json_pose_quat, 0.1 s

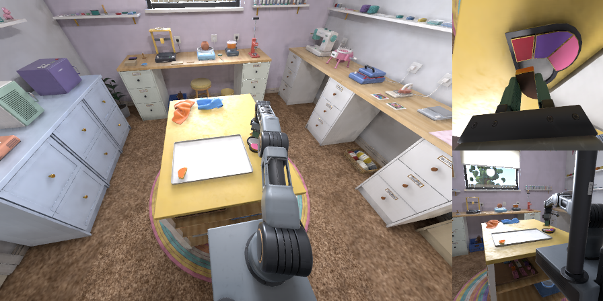R 669 -162 63, 0 0 -100, -73 69 0, 28. Base. Camera -2 153 701, 66 -11 -74, -17 -98 0
{"arm": {"position": [0.669, -0.162, 0.063], "rotation": [0.001, -0.397, 0.918, 0.001], "gripper": 0.028}, "base": [0.000, 0.000, 0.000]}

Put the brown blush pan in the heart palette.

{"arm": {"position": [0.671, -0.162, 0.055], "rotation": [-0.001, -0.388, 0.922, -0.003], "gripper": 0.025}}
